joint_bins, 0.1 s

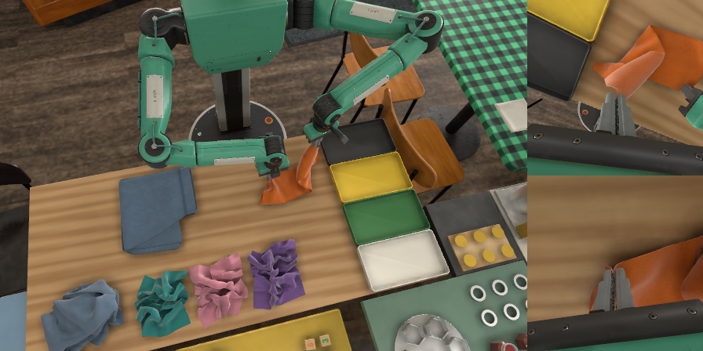R joints 75 15 -94 97 -106 85 -100, 512 33 51, 0 0 -100, -7 100 0, 4. L joints 110 47 -118 123 -86 72 87, 474 204 173, 0 -1 -100, 26 -97 1, 2. Torso joints 647. Base. Camera 1034 -170 1293, -39 13 -91, 25 97 3

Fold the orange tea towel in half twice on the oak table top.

126 128 126 126 126 126 127 10 128 128 128 128 128 128 128 5 128 128 128 128
